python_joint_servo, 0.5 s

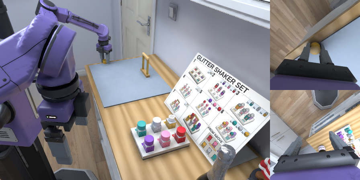R joints 168 66 49 124 -3 -129 98, 334 -261 323, 0 0 -100, 0 100 0, 94. L joints 58 129 89 104 -56 -72 -121, 179 660 24, 0 0 -100, 93 -37 0, 34. Torso joints 730. Base. Camera 490 -527 654, -7 81 -59, 100 9 1
right.servo_j([2.933, 1.143, 0.858, 2.163, -0.053, -2.247, 1.712])
right.gripper.move(0.094)
left.servo_j([1.013, 2.249, 1.560, 1.810, -0.970, -1.249, -2.114])
left.gripper.move(0.034)
torso.move(0.730)
base.move(0.000, 0.000, 0.000)

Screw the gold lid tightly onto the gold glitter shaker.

right.servo_j([2.932, 1.142, 0.858, 2.162, -0.054, -2.246, 1.711])
left.servo_j([0.837, 2.196, 1.836, 1.974, -0.951, -1.292, -1.425])
left.gripper.move(0.024)
